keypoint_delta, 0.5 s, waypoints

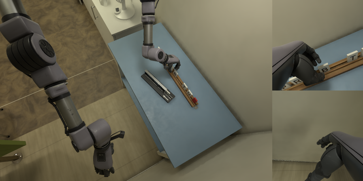R -128 729 -48, 0 100 0, 1 0 -100, 96, tips 15 -12 123, 26 105 124, 5 106 125, -16 106 122, -40 102 103. L 245 840 493, 22 96 -19, -86 10 -49, 27, tips 15 -26 124, 22 -68 125, 5 -68 125, -11 -40 66, -27 -38 60. Base. Camera 939, -1 93 38, 100 1 0

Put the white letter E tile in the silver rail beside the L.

R500500500500500499500500499 L512535546491500505486503496t500500500i500500500r500500500l500500500 B500500500
